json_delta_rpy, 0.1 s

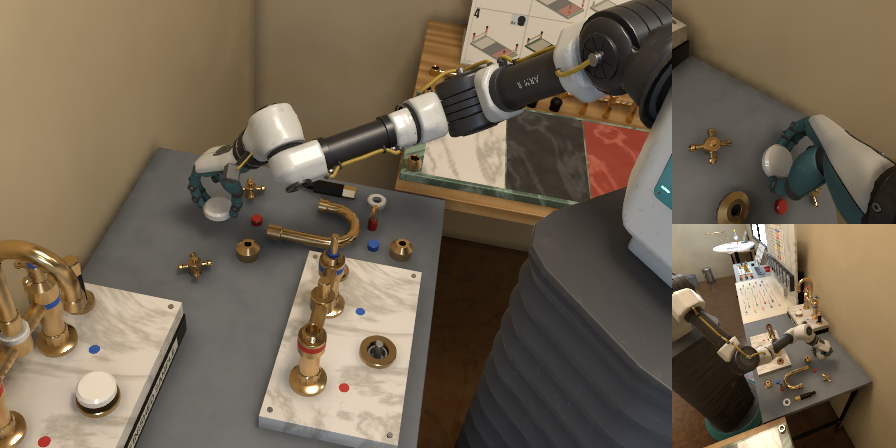R 382 -601 72, 0 -1 -100, 59 -81 1, 45, tips 15 13 124, 24 73 125, 6 73 125, -10 42 56, -22 41 51. Base. Camera 701 304 938, -39 -62 -69, -88 46 8

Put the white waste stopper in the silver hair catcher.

{"arm": {"position": {"x": 4.6, "y": 15.4, "z": 12.7}, "rotation": {"roll": 0.0, "pitch": -0.1, "yaw": 2.9}, "grip": 0.31}}
